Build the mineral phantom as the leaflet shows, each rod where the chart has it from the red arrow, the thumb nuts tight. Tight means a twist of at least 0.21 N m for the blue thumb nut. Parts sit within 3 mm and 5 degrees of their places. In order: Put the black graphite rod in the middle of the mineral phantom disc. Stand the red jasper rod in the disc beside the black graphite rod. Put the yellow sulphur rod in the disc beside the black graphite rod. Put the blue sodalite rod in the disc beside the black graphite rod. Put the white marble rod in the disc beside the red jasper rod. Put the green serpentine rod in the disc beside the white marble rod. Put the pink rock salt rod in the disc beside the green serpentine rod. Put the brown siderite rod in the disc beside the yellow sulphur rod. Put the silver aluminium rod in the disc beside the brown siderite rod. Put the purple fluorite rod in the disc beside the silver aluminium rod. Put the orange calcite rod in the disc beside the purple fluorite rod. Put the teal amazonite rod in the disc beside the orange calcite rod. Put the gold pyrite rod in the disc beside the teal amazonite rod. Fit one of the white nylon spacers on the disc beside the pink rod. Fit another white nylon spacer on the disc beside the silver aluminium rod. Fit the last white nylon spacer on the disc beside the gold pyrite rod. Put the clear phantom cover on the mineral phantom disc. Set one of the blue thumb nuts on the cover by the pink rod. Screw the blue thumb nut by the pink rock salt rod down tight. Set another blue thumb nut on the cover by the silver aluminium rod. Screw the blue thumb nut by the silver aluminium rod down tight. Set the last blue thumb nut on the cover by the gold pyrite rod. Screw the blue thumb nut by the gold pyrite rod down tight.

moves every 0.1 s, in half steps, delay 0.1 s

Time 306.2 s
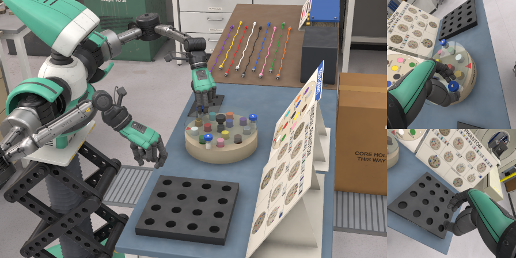C531 R460713564500600500598500480031t515524624i523570625m506570625r490540566l478539559e361695542 L497735678500600500469499595032t516477624i523429625m506430625r491460562l478461557e450693772

L500498500501394498500r499500503l501500502
L500502500502390500500l500500502
L502500500501386498500
L502500500502382500500l500500501e549470437
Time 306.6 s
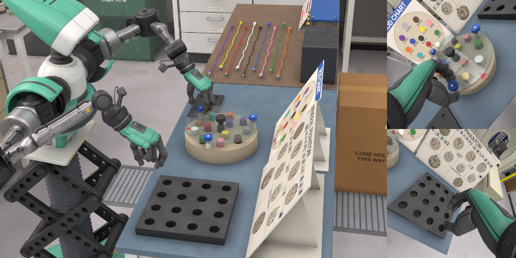C531 R460713564500600500598500480031t515524624i523570625m506570625r490540566l478539559e361694542 L496735678499600500413499550032t515477624i523430625m507430625r490460566l479461559e449689773

L502498500502380500500t500498500i500501500m500503500
L502498501504378499500t500492500i500507500m500508500
L500498502504384499500t500491500i500509500m500508500e552478397
L500498500504420499500t500493499i500503500m500503499l500500499
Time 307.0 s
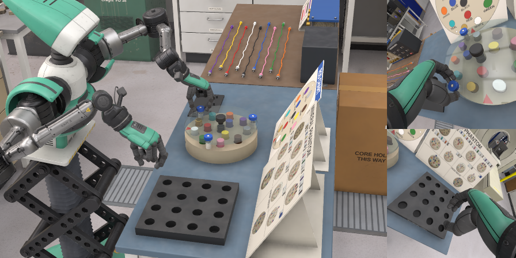C531 R460713564500600500598500480031t515524624i523570625m506570625r490540566l478539559e361695542 L497735678499600498404499471025t515473624i523433625m507434626r490460566l478461560e459684758

L498498500504464499500t502482494i499508497m499509496r500500497l501500498
Lt504472489i498512495m499514493l501500497
Lt504472489i498514496m499516494r500500497
L500498502i498514496m499515494r500500497l501500498
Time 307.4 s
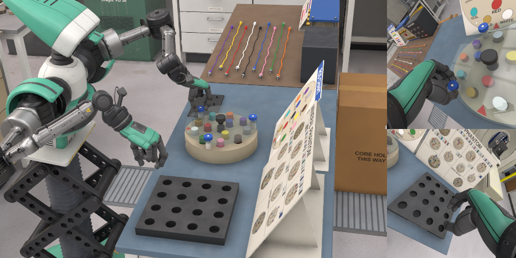C531 R460713564500600500598500480031t515524624i523570625m506570625r490540566l478539559e361695542 L497735677500600499415500448019t515470624i524436625m506435625r490460563l479461557e463682749

L500498502502510500500l500500498
L500498502500532500500r500500497l500500498
L500498502500550500500l500500498
L500498502500560500500r500499497l500499498
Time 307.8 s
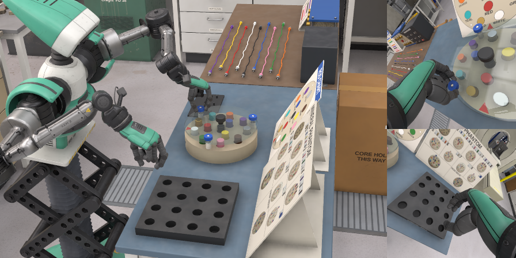C531 R460713564500600500598500480031t515524624i523570625m506570625r490540566l478539559e361695542 L497735678500600500409500460019t515470624i524436625m505436625r490460560l479461555e462683751

L500498500500562500500
L500498500500562500500t502472489r500499498l500499498
L500498500500560500500e470508548
L500498500500560500500r500499498l500499498
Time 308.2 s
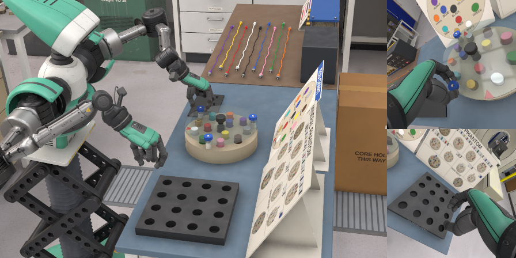C531 R460713564500600500598500480031t515524624i523570625m506570625r490540566l478539559e361695542 L497735678500600501400500500019t516470624i524436625m505436625r490459558l478459552e457685761

L500498500498560500500
L500498500498562500500
L500498500498562500500r500498499
L500498500500560500500
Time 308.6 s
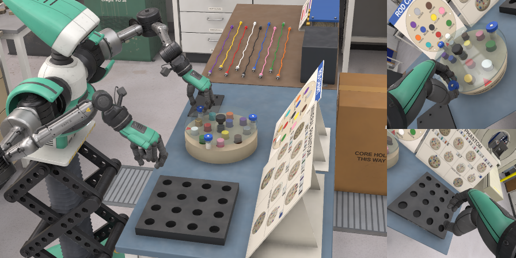C531 R460713564500600500598500480031t515524624i523570625m506570625r490540566l478539559e361695542 L497735678500600501409499541019t515470624i524436625m505436625r490458556l478459551e451688769

L500498498500560500500e482506521
L500498498500560500500
L500498498498562500500
L500498498498562500500
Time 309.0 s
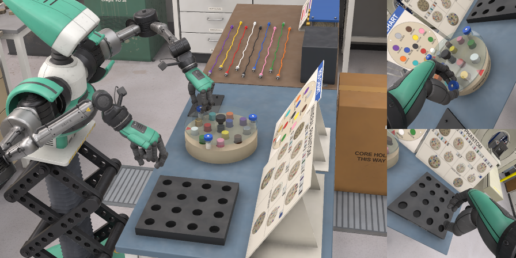C531 R460713564500600500598500480031t515524624i523570625m506570625r490540566l478539559e361695542 L497735678500600501433499574019t516470624i524436625m505436625r490457556l478458551e448689774

L500498498500562500500
L500498498500562500500t499472489m501513494
L498498499500562500500e513502487
L498498499500562500500
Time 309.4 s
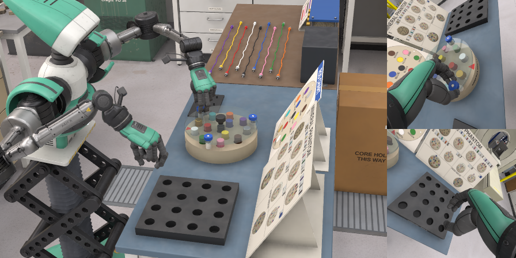C531 R460713564500600500598500480031t515524624i523570625m506570625r490540566l478539559e361695542 L497735678500600501469499595019t518470624i524436625m505437625r490457556l478458551e448692773

L498498499500562500500
L498500499500562500500t496472489m500512495
L497498497500554500500
L495498497500540500500t493472488m500511495
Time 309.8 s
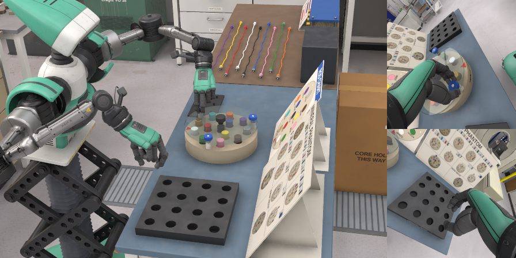C531 R460713564500600500598500480031t515524624i523570625m506570625r490540566l478539559e361695542 L497735678500600500510500600019t520471624i524436625m506437625r490457556l478458551e452693769

L496500499500528500500
L496498499500524500500
L496498499502522500500
L494500499502522500500t492472489
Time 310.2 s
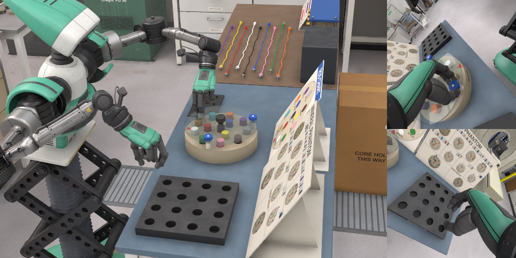C531 R460713564500600500598500480031t515524624i523570625m506570625r490540566l478539559e361695542 L497735678500600500528500596018t519470624i523436625m506438625r490457556l478458551e455694765

L494500499502518500500
L494498499500512502500t491472488i498514495m500509496
L498498500500500500500
hold
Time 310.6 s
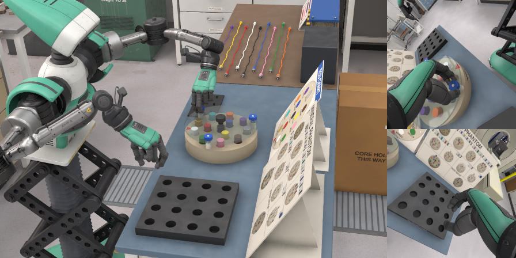C531 R460713564500600500598500480031t515524624i523570625m506570625r490540566l478539559e361695542 L497735678500600500537500593018t519470624i523436625m505438625r490457556l478458551e457695763

Lt491472488m501509496
hold
hold
Lt497475491i499513496m500509497
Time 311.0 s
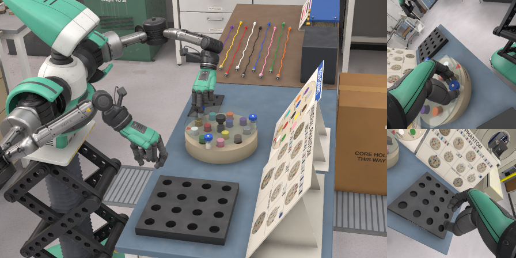C531 R460713564500600500598500480031t515524624i523570625m506570625r490540566l478539559e361695542 L497735678501600499535500594019t517470624i523436625m506438625r490457556l478458551e457695764

L496498499500500500500t496488496i499506498m500504498
Lt500501500i499500500m499500500
L498496499502502500500i499499500m500499500
L498482500t500501500i500498500m500498500
L498464500t499501500i500497500m501497500
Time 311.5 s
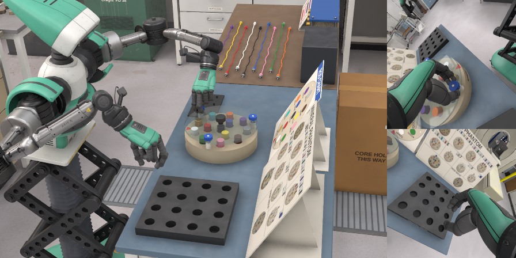C531 R460713564500600500598500480031t515524624i523570625m506570625r490540566l478539559e361695542 L497735678501600499535500594022t518473624i523435625m505437625r490457556l478458551e457695764

L499432502t499502500i500496500m500496500
L498410509t499509500i500491500m500490500r500502504l500501504
L501402531t498508500i501493500m500491500l500501503e491464506
L502414553500496500500t498502500i501500500m501497500r500502507l501502506
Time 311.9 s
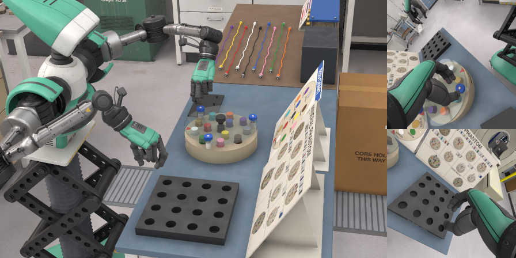C531 R460713564500600500598500480031t515524624i523570625m506570625r490540566l478539559e361695542 L497723678501600500536500593030t517476624i523430625m506432625r490457556l478459551e457692763

L504438569500482500500t499503500i501498500m501496500r500501504l500500503
L503466573500470502500r500500504l500500503
L503486583500464502500t500508500i500491500m500491500r500500502l500500502
L504496596500462502500t500502500i500498500m500499500r500500502
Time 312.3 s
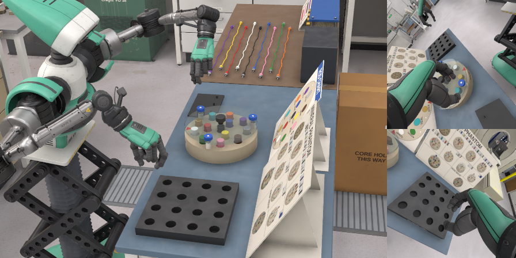C531 R460713564500600500598500480031t515524624i523570625m506570625r490540566l478539559e361694542 L497710690501600500525500597041t515481624i524425625m506425625r490459563l478460557e451688769

L505500608500462502500t500506500i500495500m500495500r500500502
L506500612502464501500t500502500i500499500m500499500l501500501
L506498603502468501500t500508500i500493500m500492500r500501501
L506498587502472500500t500501500i500498500m500498500
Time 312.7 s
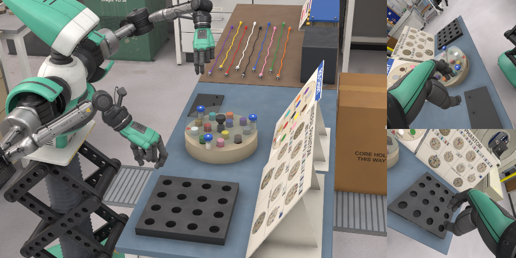C531 R460713564500600500598500480031t515524624i523570625m506570625r490540566l478539559e361694542 L498710711500600500500500600052t515487624i524420625m507420625r490459565l478460558e439691781

L504498561500480500500t500506500i500494500m500494500l500501501
L500498537500488500500t500507500i500493500m500493500
L500498516
L499500506
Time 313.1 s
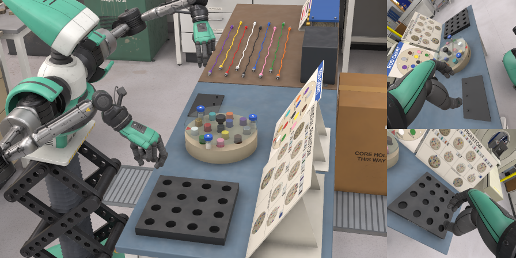C531 R460713564500600500598500480031t515524624i523570625m506570625r490540566l478539559e361694542 L499709724500600500485500599064t515493625i524414626m507413625r490460566l479461560e432692786

hold
hold
hold
hold
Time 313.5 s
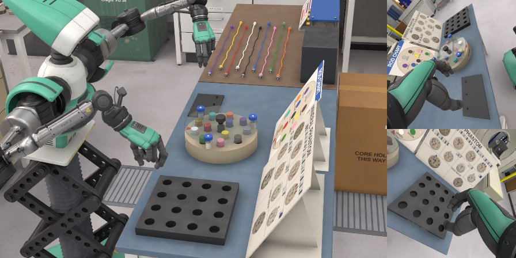C531 R460713564500600500598500480031t515524624i523570625m506570625r490540566l478539559e361694542 L499709725500600500484500599072t515497625i524410626m507409625r490460566l479461560e431692786

hold
hold
hold
hold
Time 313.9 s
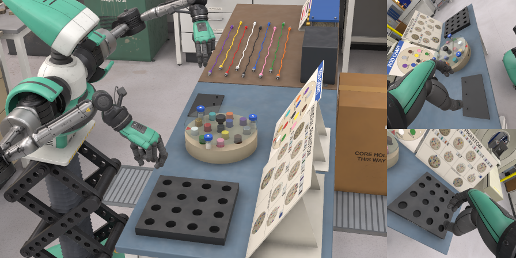C531 R460713564500600500598500480031t515524624i523570625m506570625r490540566l478539559e361694542 L499709725500600500484500599072t515497625i524410626m507409625r490460566l479461560e431692786

done
